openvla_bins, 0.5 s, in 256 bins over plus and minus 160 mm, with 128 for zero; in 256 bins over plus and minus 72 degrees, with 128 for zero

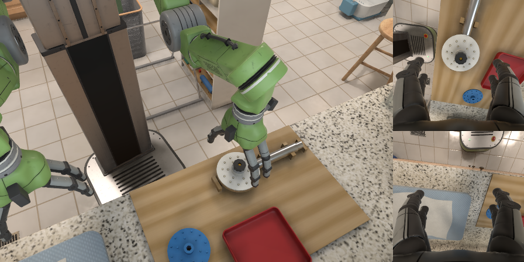R -274 133 510, -1 60 80, 83 -44 34, 126, tips 18 -74 147, 18 74 147, -18 74 147, -18 -74 147. L 96 56 655, -1 60 80, 63 62 -46, 126, tips 18 74 147, 18 -74 147, -18 -74 147, -18 74 147. Camera 1531, 1 -60 -80

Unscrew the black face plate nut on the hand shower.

128 128 128 128 128 128 255 128 128 128 128 128 128 128 128 128 128 128 128 132 133 134 128 139 142 231 128 119 128 128 137 128 128 137 128 128 119 128
